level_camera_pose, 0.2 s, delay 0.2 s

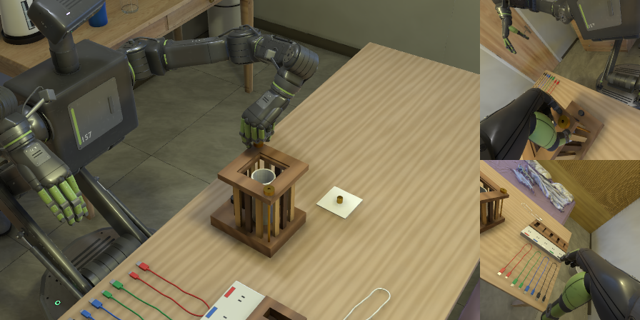R -377 822 879, 0 100 0, 80 0 -60, 96, tips 15 -12 123, 21 106 124, 4 106 125, -13 107 122, -28 104 102. L 18 913 1175, -1 100 0, 87 1 50, 20, tips 15 -23 124, 15 -72 126, 6 -43 74, -10 -40 66, -21 -39 59. Base. Camera 1128, -2 64 77, 100 3 0
R406705470500600500580500440096t500500500i500500500m500500500r500500500l500500500 L504728544499600500587501550020t500500500i500500500m500500500r500500500l500500500 B500500500

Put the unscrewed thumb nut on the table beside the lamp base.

L504728544500600500589500545016t500496500i500505500r500499500
